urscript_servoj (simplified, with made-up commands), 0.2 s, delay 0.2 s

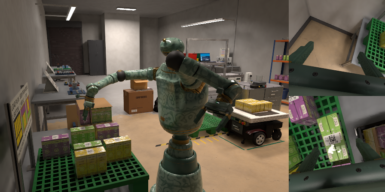R joints 95 37 -103 70 -117 70 21, 651 -274 350, 32 2 -95, -5 -100 -4, 91. L joints 129 26 88 135 55 131 -17, 220 559 514, 74 16 -66, 21 -98 0, 110. Torso joints 321. Base. Camera 794 1276 838, -36 -91 -22, -93 37 0
right: servoj([1.6496, 0.6442, -1.7929, 1.2207, -2.0396, 1.2140, 0.3733])
right: rq_move(44)
left: servoj([2.2595, 0.4549, 1.5280, 2.3571, 0.9606, 2.2861, -0.3032])
left: rq_move(0)
set_torso([0.321])
set_base([0.000, 0.000, 0.0000])

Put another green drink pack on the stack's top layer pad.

right: servoj([1.6013, 0.5312, -1.7944, 1.0791, -2.0468, 1.1596, 0.3117])
left: servoj([2.2604, 0.4556, 1.5283, 2.3565, 0.9600, 2.2860, -0.3038])
set_base([0.000, 0.000, -0.0003])
